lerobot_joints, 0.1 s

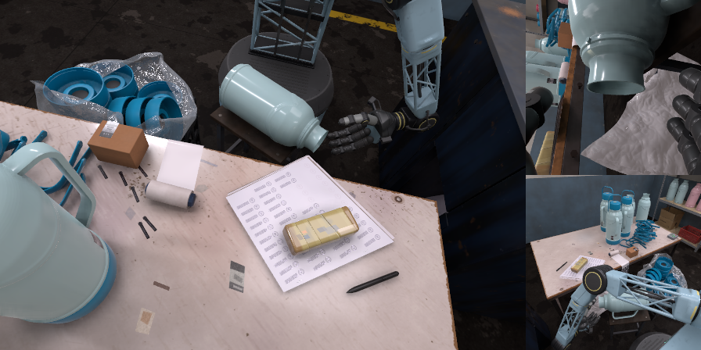R joints -27 94 32 79 -91 111 -16, 584 253 539, 38 -90 -19, -24 10 -97, 129, tips 0 -77 176, 30 76 178, 0 76 178, -30 76 178. Torso joints 405. Camera 1232 33 1237, -52 0 -85, -19 97 12
{"j1.pos": -26.9, "j2.pos": 93.8, "j3.pos": 32.2, "j4.pos": 79.1, "j5.pos": -90.7, "j6.pos": 111.1, "j7.pos": -16.3, "grip.pos": 85, "thumb_x.pos": 0.0, "thumb_y.pos": -76.9, "thumb_z.pos": 176.0, "index_x.pos": 30.3, "index_y.pos": 75.6, "index_z.pos": 178.2, "middle_x.pos": 0.0, "middle_y.pos": 75.6, "middle_z.pos": 178.2, "ring_x.pos": -30.3, "ring_y.pos": 75.8, "ring_z.pos": 177.9, "t1.pos": 405.4}

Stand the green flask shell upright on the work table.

{"j1.pos": -26.7, "j2.pos": 94.1, "j3.pos": 32.0, "j4.pos": 78.9, "j5.pos": -91.1, "j6.pos": 110.7, "j7.pos": -16.3, "grip.pos": 85, "thumb_x.pos": 0.0, "thumb_y.pos": -77.4, "thumb_z.pos": 175.3, "index_x.pos": 30.3, "index_y.pos": 76.0, "index_z.pos": 177.8, "middle_x.pos": 0.0, "middle_y.pos": 75.6, "middle_z.pos": 177.6, "ring_x.pos": -30.3, "ring_y.pos": 75.9, "ring_z.pos": 177.8, "t1.pos": 405.7}
